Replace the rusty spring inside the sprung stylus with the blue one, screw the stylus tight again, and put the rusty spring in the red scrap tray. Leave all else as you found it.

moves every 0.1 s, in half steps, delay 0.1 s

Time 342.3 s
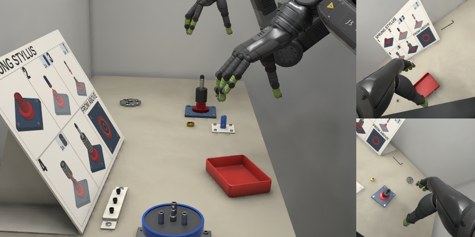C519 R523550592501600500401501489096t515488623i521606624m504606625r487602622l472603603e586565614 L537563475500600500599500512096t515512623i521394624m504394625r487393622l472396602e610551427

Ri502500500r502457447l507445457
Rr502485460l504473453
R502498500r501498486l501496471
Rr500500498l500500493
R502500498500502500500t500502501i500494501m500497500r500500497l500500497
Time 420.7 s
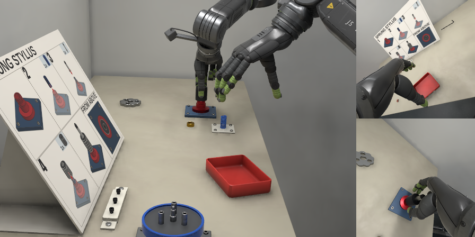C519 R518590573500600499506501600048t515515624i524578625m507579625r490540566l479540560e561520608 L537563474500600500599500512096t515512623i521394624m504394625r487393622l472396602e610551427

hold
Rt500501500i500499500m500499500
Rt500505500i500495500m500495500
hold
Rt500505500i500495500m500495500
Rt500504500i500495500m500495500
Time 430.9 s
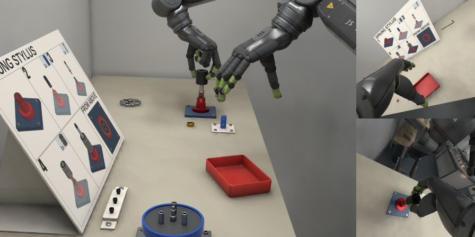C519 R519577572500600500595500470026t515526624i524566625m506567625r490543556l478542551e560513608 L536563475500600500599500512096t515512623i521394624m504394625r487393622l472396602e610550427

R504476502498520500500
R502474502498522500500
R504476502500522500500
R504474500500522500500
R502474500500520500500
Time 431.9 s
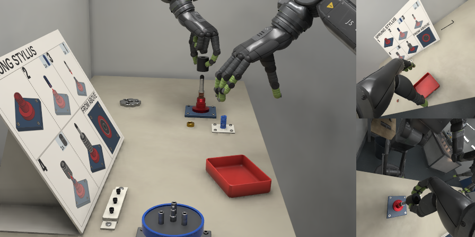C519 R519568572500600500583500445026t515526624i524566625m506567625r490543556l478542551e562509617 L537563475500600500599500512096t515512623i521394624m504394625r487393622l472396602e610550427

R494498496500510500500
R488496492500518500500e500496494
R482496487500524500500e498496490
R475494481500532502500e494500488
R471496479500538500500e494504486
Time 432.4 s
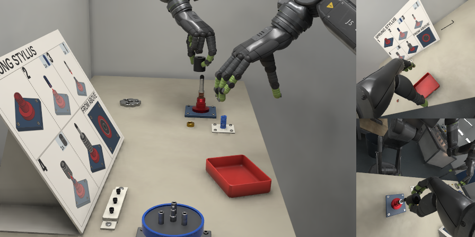C519 R516568570500600500576500435026t515526624i524566625m506567625r490543556l478542551e562508616 L537563475500600500599500512096t515512623i521394624m504394625r487393622l472396602e610550427

R469496477500542500500e498502490
R467496477500542500500
R469494477498542502500
R469496479498542502500
R469496479500544502500
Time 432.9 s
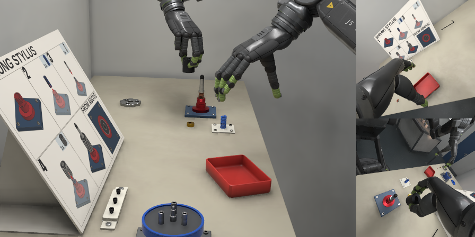C519 R508568564500600500550500414026t515526624i524566625m506567625r490543556l478542551e561509613 L536563475500600500599500512096t515512623i521394624m504394625r487393622l472396602e610550427

R469498479500544500500
R471500477500542500500
R471504479500542500500
R473510479500542502500e500496502
R473518481500542502500
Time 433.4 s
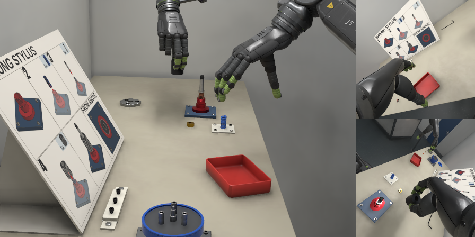C519 R501568560501600500521500402026t515526624i524566625m506567625r490543556l478542551e561510613 L537563475500600500599500512096t515512623i521394624m504394625r487393622l472396602e610550427

R477532483500542502500
R478546487500542500500
R488560492500536500500
R494568496498528502500
R500574500500522502500
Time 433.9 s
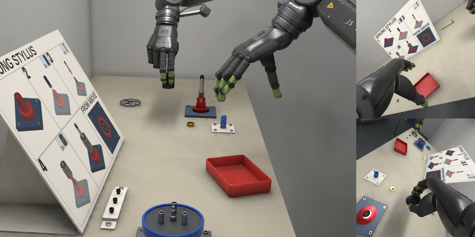C519 R495578556501600500485500401026t515526624i524566625m506567625r490543556l478542551e562512614 L537563475500600500599500512096t515512623i521394624m504394625r487393622l472396602e610550427

R502574500500520502500e504532500
R502566502500518500500e504524496
R502554500500514500500
R502542502500510500500
R502528500500508502500
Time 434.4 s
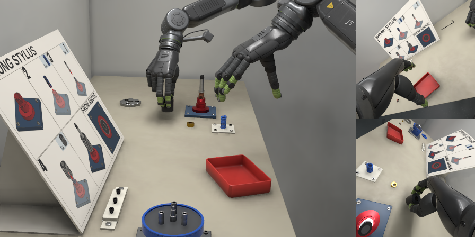C519 R494593556501600500472500404026t515526624i524566625m506567625r490543556l478542551e563519614 L537563475500600500599500512096t515512623i521394624m504394625r487393622l472396602e610550427

R502514500
hold
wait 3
R502500500
R502502500
R502506500
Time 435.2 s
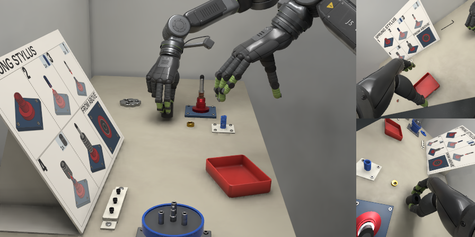C519 R494598556500600500468500405026t515526624i524566625m506567625r490543556l478542551e563521614 L536563475500600500599500512096t515512623i521394624m504394625r487393622l472396602e610550427

R502506500
R502506500
R502504500
R502502500
hold
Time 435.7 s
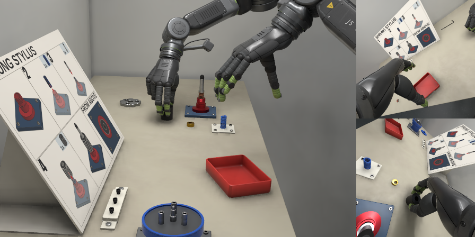C519 R494599556500600500469500405026t515526624i524566625m506567625r490543556l478542551e563523613 L536563475500600500599500512096t515512623i521394624m504394625r487393622l472396602e610550427

hold
hold
Rt501510498i499495499m500495498
Rt501500500i500499500m500499500
Rt500499500i500501500m500501500
Rt500499500i500502500m500502500
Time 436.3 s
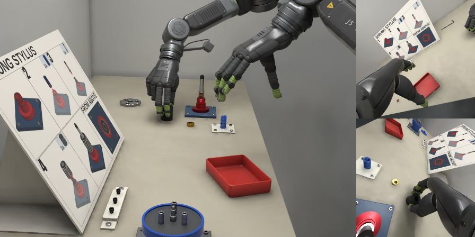C519 R494600555500600500468500405028t516524625i524567625m506567625r490543556l478542551e563523613 L537563475500600500599500512096t515512623i521394624m504394625r487393622l472396602e610550427

Rt500499500i500502500m500503500
Rt500498500i500503500m500503500
Rt500492500i500508500m500508500r500498503l500498502
Rt500493500r500497504l500499503
Ri499506500r500498506l501498506
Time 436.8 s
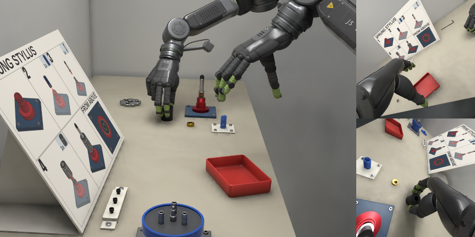C519 R494600556500600500468500405039t515519625i524573625m506574625r490542557l478541552e563523613 L537563475500600500599500512096t515512623i521394624m504394625r487393622l472396602e610550427

Rl500500504
Rr500500503l500500502
Rr500500502l500500502
Rr500500502
Rr500500502
Rr500500502l500500501
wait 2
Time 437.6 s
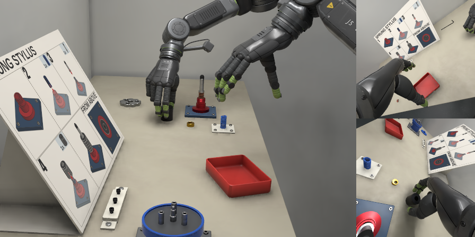C519 R494600556500600500468500405046t515516625i523577625m507577625r490540565l478540559e563523613 L537563475500600500599500512096t515512623i521394624m504394625r487393622l472396602e610550427

R502490500l501499501
R502480500
R502466502
R502456502
R502442502
R502432500
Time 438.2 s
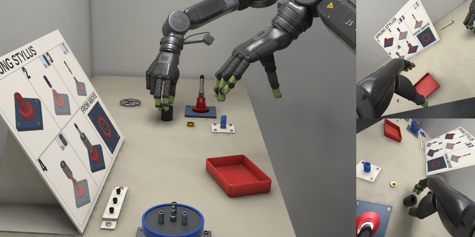C519 R494594556500600500468500405046t515516625i523577625m507577625r490540566l479539560e563520615 L537563475500600500599500512096t515512623i521394624m504394625r487393622l472396602e610550427

R502424498e496452510
R502424498
R506424502
R510426506
R523436517500502500500
